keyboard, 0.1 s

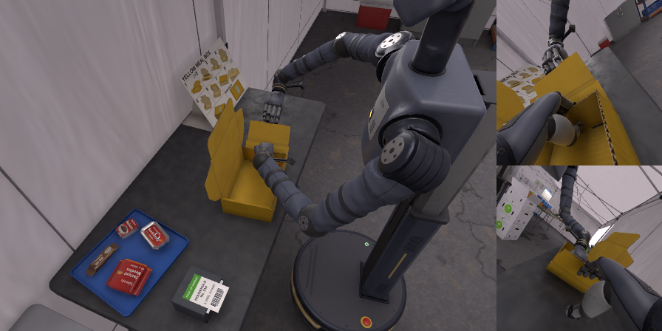R 96 898 1080, -13 86 -50, -23 -51 -83, 67, tips 15 10 126, 21 89 127, 4 95 126, -13 98 122, -28 98 105. L 59 966 920, 4 96 29, -8 29 -95, 0, tips 14 -46 120, 26 -57 127, 4 -59 130, -11 -58 122, -26 -66 110. Base. Camera 1759, -2 73 68, 100 3 0

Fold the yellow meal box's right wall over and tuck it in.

R> z18 middle 0 0 -1
